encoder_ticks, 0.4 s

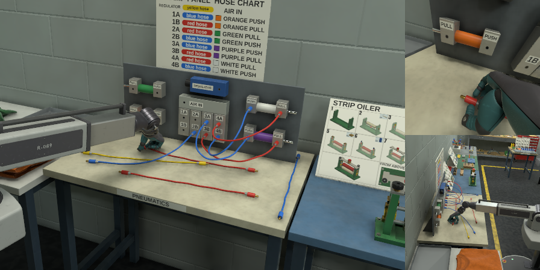R joints 7 84 176 30 -54 -12, 794 14 -1, -6 41 -91, 100 3 -6, 6, tips 18 30 104, 18 66 105, 6 36 86, -9 31 78, -18 32 70. Torso joints 574. Base. Camera -456 -975 719, 80 46 -38, 51 -86 4
2133,2999,176,2395,1430,1913,6,18,30,104,18,66,105,6,36,86,-9,31,78,-18,32,70,574,0,0,2048

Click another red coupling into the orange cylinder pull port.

2133,2993,176,2397,1436,1909,6,18,29,104,18,66,105,6,36,86,-9,31,78,-18,32,70,574,0,0,2048
